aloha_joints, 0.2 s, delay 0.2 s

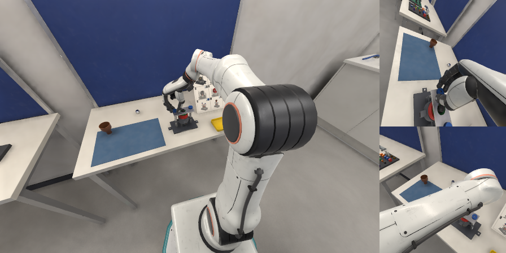R joints 6 5 98 16 75 -99, 595 76 147, 2 -1 -100, 52 85 0, 14, tips 22 47 177, 34 83 178, 8 82 177, -14 60 80, -31 59 72. Torso joints 364. Camera 19 136 592, 68 -17 -72, -25 -97 0
[0.098, 0.093, 1.705, 0.282, 1.301, -1.722, 0.11, 0.022, 0.047, 0.177, 0.034, 0.083, 0.178, 0.008, 0.082, 0.177, -0.014, 0.060, 0.080, -0.031, 0.059, 0.072, 0.364]

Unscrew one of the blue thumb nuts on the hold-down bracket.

[0.103, 0.277, 1.474, 0.127, 1.719, -2.218, 0.00, 0.024, 0.075, 0.166, 0.031, 0.069, 0.173, 0.008, 0.074, 0.173, -0.014, 0.060, 0.080, -0.030, 0.059, 0.072, 0.364]
